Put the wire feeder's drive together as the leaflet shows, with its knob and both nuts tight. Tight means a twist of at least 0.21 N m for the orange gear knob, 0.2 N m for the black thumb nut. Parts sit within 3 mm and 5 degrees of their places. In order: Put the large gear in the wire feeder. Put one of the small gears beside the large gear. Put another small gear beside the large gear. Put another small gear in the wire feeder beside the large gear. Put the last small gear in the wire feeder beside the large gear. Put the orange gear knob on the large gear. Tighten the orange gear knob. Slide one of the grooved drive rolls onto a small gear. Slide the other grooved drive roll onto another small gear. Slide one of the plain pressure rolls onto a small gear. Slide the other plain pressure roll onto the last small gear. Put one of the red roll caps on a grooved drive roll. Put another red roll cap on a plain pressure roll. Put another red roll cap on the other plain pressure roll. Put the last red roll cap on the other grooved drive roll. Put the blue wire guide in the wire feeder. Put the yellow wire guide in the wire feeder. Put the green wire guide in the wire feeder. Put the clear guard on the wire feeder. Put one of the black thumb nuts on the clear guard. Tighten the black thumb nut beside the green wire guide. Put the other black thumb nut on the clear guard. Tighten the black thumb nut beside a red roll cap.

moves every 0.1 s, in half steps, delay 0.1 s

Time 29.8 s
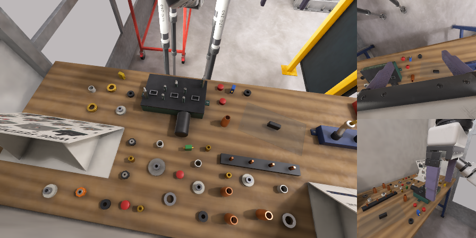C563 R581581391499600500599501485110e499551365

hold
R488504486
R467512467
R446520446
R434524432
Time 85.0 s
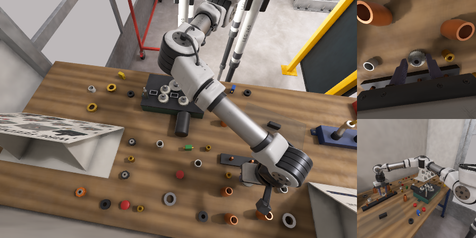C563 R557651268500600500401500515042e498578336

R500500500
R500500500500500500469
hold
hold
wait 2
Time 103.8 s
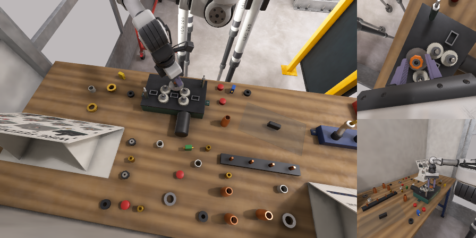C563 R497633359524596514551500414038e450581435

R498504498485500528500e508468514
R498504498483500529500
R498502500485500522500
R498500500492500512500
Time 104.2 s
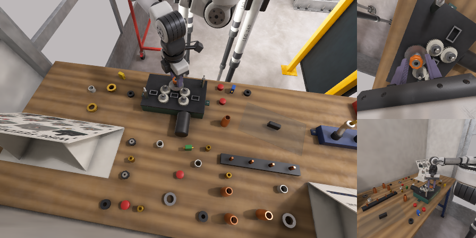C563 R497633359502600501552500414038e453574438

hold
hold
R500500500500500498479
hold
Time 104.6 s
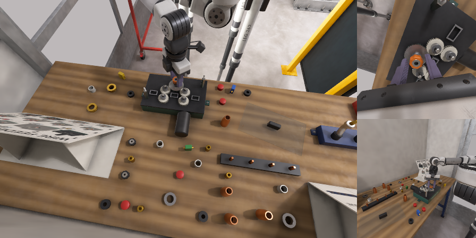C563 R497633359500600500551500414038e453573439

hold
hold
hold
hold
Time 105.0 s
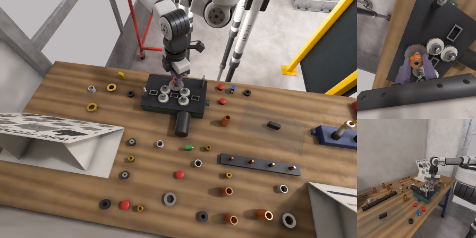C563 R497633359500600500551500414026e453574439

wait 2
R502500500500544500500
R502500500500588500500
R502500500500606500500
R502500500500606500500
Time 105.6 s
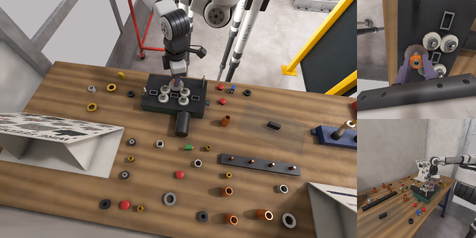C563 R496633359500600500512500401026e454570439

R502500500500606500500e504486500
R502500500500606498500
R502500500500606498500e498506498
R502500500500606500500e498504498
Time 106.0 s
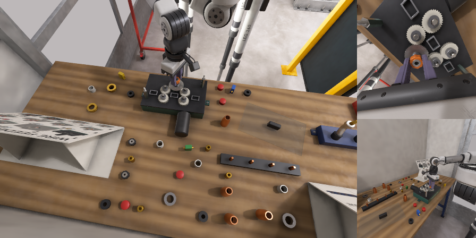C563 R496633359500600500430500429026e456565439

R502500500500606498500e496512498
R502500500500606498500e500500500
R502500500500606498500e500502500
R502500500500608498500e500502500
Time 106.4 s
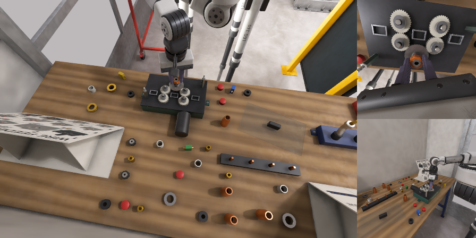C563 R496633359500600500400500491026e456565439

R502500500500608498500e496510500
R502500500498606498500e500508498
R502500500498606498500e504498500
R502500500498606498500e500504504
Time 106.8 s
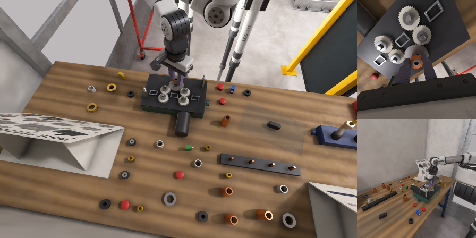C563 R496633359500600500424500565026e456565439

R502500500500606498500e502496502
R502500500500606498500e498506500
R502500500498606498500e502502500
R502500500498606498500e506490502
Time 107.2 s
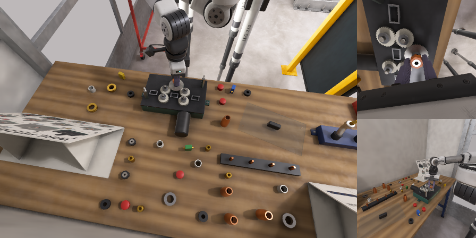C563 R496633359500600500503500600026e456564439

R502500500498606498500e502500502
R502500500498600498512e502500504
R502500498498562498500
R502500498498522500500
